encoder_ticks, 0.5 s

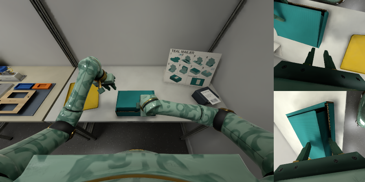R joints 45 24 -78 115 52 -103 21, 395 -30 969, 48 15 -87, -87 -2 -48, 59. L joints 32 13 -20 104 85 -140 84, 480 156 1038, 21 -21 -96, 3 98 -21, 30. Torso joints 463. Base. Head 0 52. Camera 105 0 1493, 61 0 -79, 0 -100 0
2559,2324,1156,3356,2637,877,2285,59,2411,2201,1818,3228,3020,453,3004,30,463,0,0,2048,2046,2642

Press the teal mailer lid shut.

2620,2264,1203,3243,2963,751,2299,60,2411,2201,1818,3228,3019,454,3004,30,463,0,0,2048,2047,2643
